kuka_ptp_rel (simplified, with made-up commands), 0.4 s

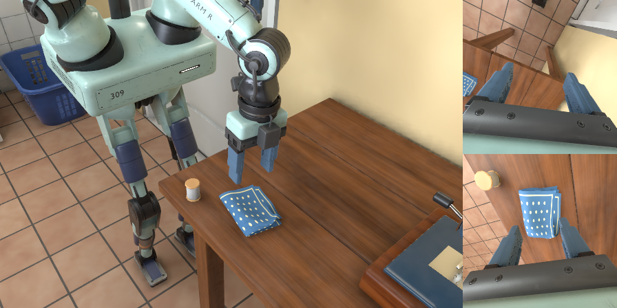R joints -20 54 -7 73 -22 58 34, 499 -50 98, -1 -6 -100, 11 99 -6, 60. L joints -38 -10 -20 138 -28 58 50, 216 166 236, -1 0 -100, -26 97 0, 80. Torso joints 337. Camera 906 -421 591, -60 48 -64, 62 78 0

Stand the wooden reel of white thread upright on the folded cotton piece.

R: PTP_REL {A1 -3.45, A2 -17.15, A3 -7.41, A4 36.37, A5 -12.00, A6 -31.24, A7 4.00}
R: GRIP(45.9)
L: PTP_REL {A1 0.04, A2 0.00, A3 -0.06, A4 -0.02, A5 0.00, A6 -0.01, A7 -0.09}
